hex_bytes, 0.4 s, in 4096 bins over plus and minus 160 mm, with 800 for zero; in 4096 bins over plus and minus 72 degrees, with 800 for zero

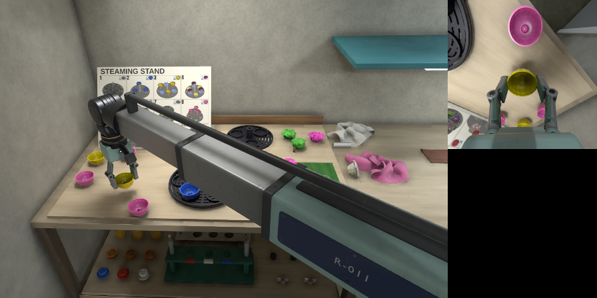R -307 580 740, 0 100 0, -75 0 -66, 52. Base. Camera 1456, -1 55 84, 100 3 0

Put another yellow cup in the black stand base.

9A337C7EE80380897E7C9800800800
